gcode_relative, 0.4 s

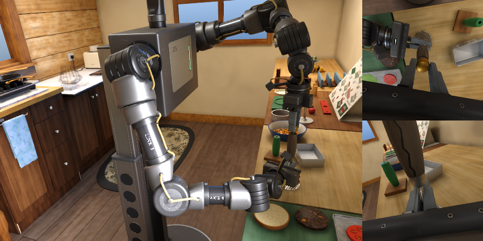R 529 -8 76, 34 93 -14, 94 -34 0, 5. L 524 -25 233, 0 0 -100, 33 94 0, 25. Base. Camera 493 -923 632, -35 85 -39, 93 35 -7

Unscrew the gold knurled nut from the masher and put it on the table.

T1 G91 G1 X0.0 Y0.0 Z0.0 A0.0 B0.0 C0.0 S0.0
T2 G91 G1 X1.7 Y9.3 Z2.9 A0.0 B0.0 C-4.0 S14.9
